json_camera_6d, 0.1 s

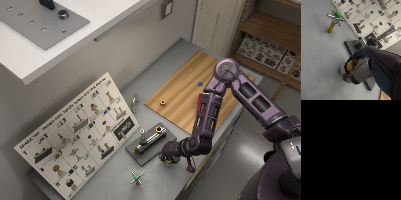R 75 242 982, 2 61 80, -94 -25 22, 31, tips 13 17 104, 20 60 105, 5 60 105, -8 34 49, -18 34 44. Base. Camera 965, -1 -61 -79
{"arm": {"position": [0.075, 0.242, 0.982], "rotation": [-0.334, 0.754, -0.566, -0.943, -0.255, 0.216], "gripper": 0.031, "thumb": [0.013, 0.017, 0.104], "index": [0.020, 0.060, 0.105], "middle": [0.005, 0.060, 0.105], "ring": [-0.008, 0.034, 0.049], "little": [-0.018, 0.034, 0.044]}, "base": [0.000, 0.000, 0.000]}

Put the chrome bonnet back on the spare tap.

{"arm": {"position": [0.064, 0.203, 0.973], "rotation": [-0.284, 0.769, -0.573, -0.958, -0.205, 0.200], "gripper": 0.016, "thumb": [0.013, 0.029, 0.102], "index": [0.019, 0.053, 0.104], "middle": [0.005, 0.054, 0.104], "ring": [-0.008, 0.035, 0.048], "little": [-0.018, 0.034, 0.044]}, "base": [0.000, 0.000, 0.000]}
